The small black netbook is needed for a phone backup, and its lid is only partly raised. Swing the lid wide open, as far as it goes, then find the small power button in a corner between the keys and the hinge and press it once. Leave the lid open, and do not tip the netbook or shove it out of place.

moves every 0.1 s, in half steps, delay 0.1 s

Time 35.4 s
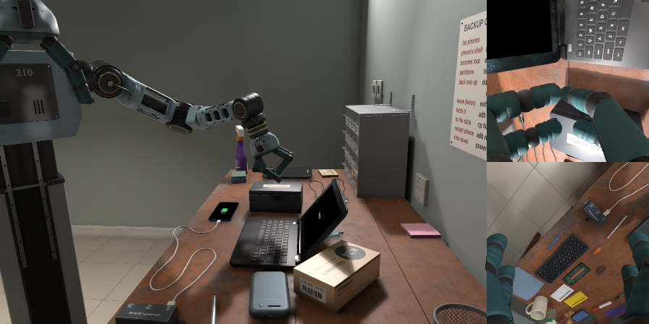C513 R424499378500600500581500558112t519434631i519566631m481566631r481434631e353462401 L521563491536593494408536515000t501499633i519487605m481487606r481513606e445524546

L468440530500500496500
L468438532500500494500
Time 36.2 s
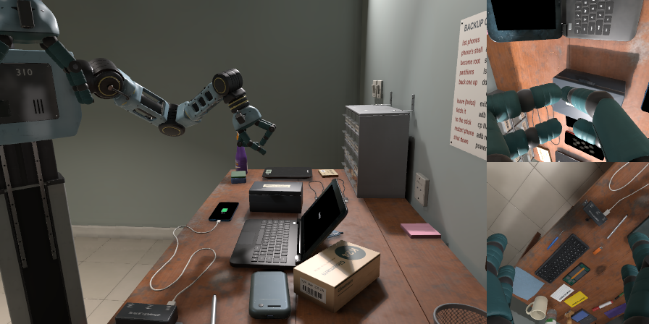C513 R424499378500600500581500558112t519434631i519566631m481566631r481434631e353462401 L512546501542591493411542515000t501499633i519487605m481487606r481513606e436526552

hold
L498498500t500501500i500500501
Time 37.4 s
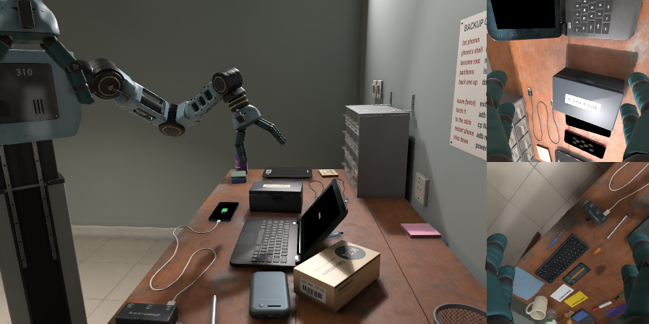C513 R424499378500600500581500558112t519434631i519566631m481566631r481434631e353462401 L512546501541591493410542515112t518566631i519434631m481435631r481566631e436526552

hold
hold
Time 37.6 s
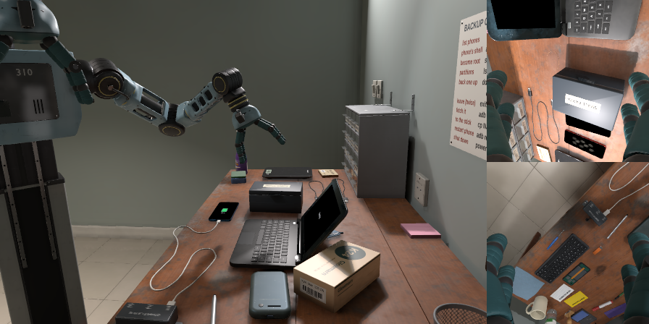C513 R424499378500600500581500558112t519434631i519566631m481566631r481434631e353462401 L512546501541591493410542515112t518566631i519434631m481434631r481566631e436526552

hold
hold
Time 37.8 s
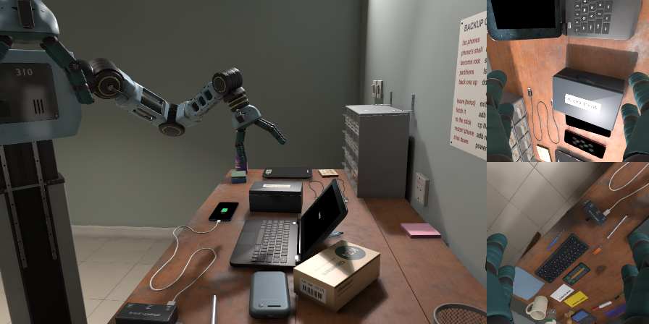C513 R424499378500600500581500558112t519434631i519566631m481566631r481434631e353462401 L512546501541591493410542515112t518566631i519434631m481434631r481566631e436526552

hold
hold
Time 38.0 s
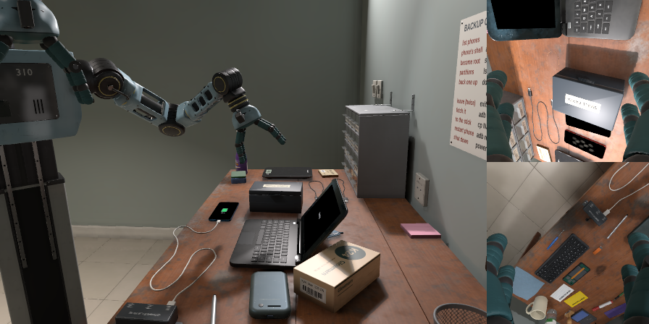C513 R424499378500600500581500558112t519434631i519566631m481566631r481434631e353462401 L512546501541591493410542515112t518566631i519434631m481434631r481566631e436526552

done
